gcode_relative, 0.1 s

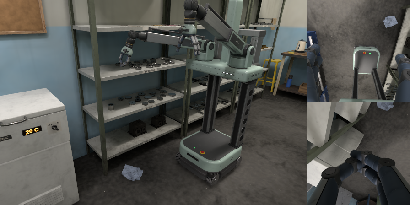R 783 -388 1088, 33 -14 -93, -49 82 -29, 0, tips 0 8 138, 12 -6 143, -12 -6 143. L 683 170 1261, 0 0 -100, 0 -100 0, 126, tips 0 75 145, 12 -74 147, -12 -74 147. Camera 1621 976 1442, -60 -70 -38, -77 64 2

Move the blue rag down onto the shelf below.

T1 G91 G1 X2.9 Y-3.0 Z-9.8 A-1.3 B0.5 C3.7 S0.0
